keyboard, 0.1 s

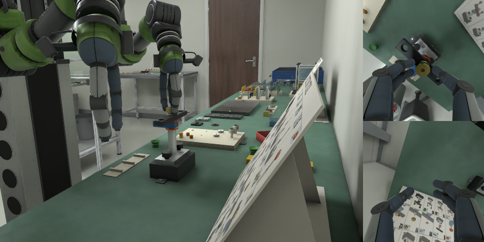R -113 101 422, 0 100 0, -12 0 99, 38, tips 0 -28 145, 12 27 147, -12 27 147. L -29 134 745, -1 100 3, 27 3 -96, 35, tips 0 26 146, 12 -25 147, -12 -26 147. Base. Camera 313, -1 23 97, 100 3 0

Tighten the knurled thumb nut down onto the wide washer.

L> d1 x10 thumb 0 -1 0
